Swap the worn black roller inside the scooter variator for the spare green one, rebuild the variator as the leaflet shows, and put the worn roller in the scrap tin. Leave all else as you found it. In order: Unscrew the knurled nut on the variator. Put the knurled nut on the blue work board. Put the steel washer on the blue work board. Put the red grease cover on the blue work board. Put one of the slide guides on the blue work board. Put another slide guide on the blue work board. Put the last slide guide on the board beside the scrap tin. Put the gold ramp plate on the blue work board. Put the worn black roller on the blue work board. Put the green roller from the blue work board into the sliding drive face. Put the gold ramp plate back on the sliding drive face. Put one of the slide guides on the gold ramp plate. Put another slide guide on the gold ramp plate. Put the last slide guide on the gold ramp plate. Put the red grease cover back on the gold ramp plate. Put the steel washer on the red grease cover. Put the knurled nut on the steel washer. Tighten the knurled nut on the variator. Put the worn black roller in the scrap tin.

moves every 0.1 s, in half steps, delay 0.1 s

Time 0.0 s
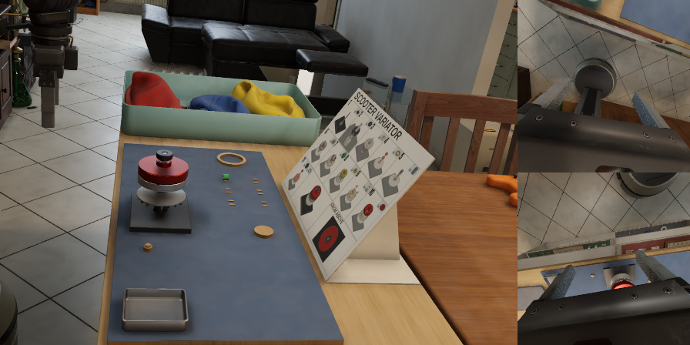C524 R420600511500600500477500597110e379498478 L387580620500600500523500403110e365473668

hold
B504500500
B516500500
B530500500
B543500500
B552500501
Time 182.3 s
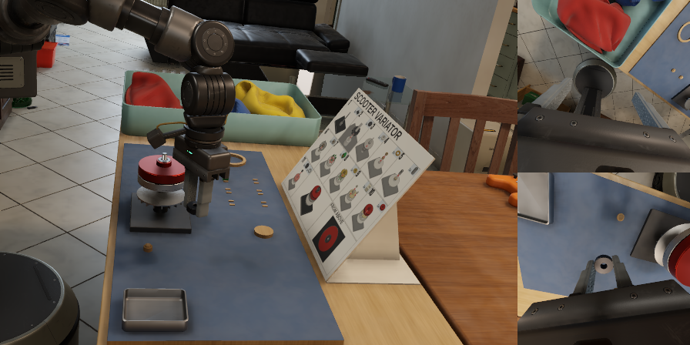C524 R489633496500600500439500579031e431539494 L421580659500600500552500415110e364495694

R500564502500512500500
R500558502
R500550500
R498542500
R498532502
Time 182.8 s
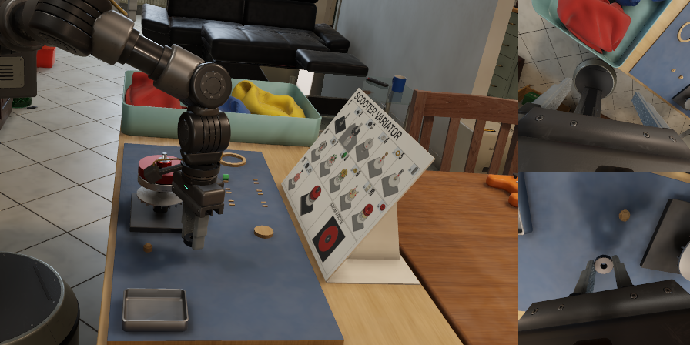C524 R489649496500600500444500583031e433550491 L421580659500600500552500415110e364495694

R500518500
hold
hold
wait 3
R500500502
R500502500
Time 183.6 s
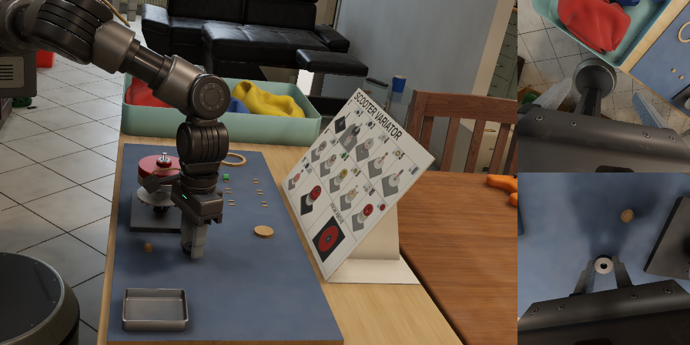C524 R489652496500600500444500583031e434553491 L421580659500600500552500415110e364495694

R498504500
hold
R500502502
R502502502
R500502500
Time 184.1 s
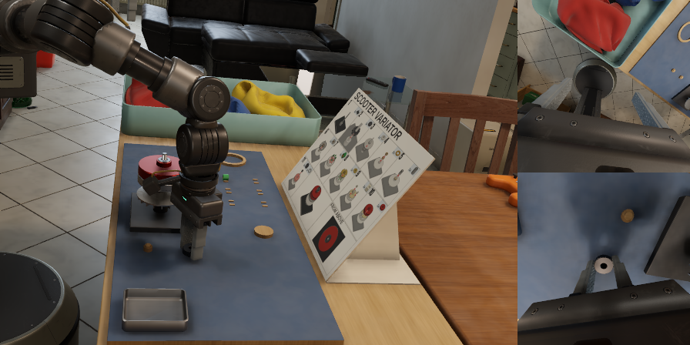C524 R489653496500600500444500583031e434554491 L421580659500600500552500415110e364495694

R500502500
R500502500
R500504500
hold
R498504500
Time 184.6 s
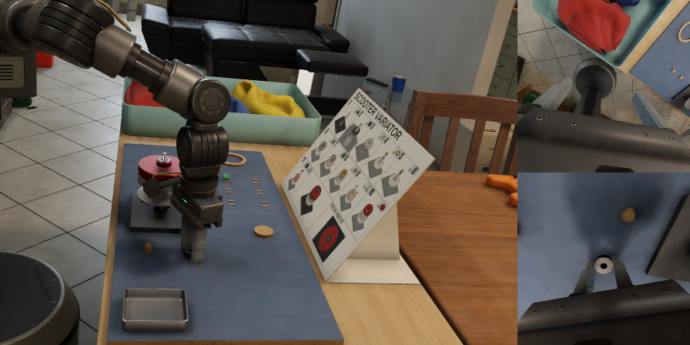C524 R489654496500600500444500583031e435555491 L421580659500600500552500415110e364495694

R500498500
hold
R500500500
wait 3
R500500500500500500515
R500500500500500500513
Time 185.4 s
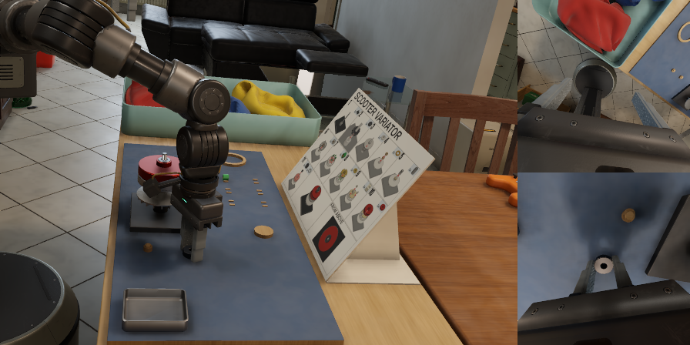C524 R489654496500600500444500583031e435555491 L421580659500600500552500415110e364495694

hold
hold
hold
hold
R498486500
R498472500
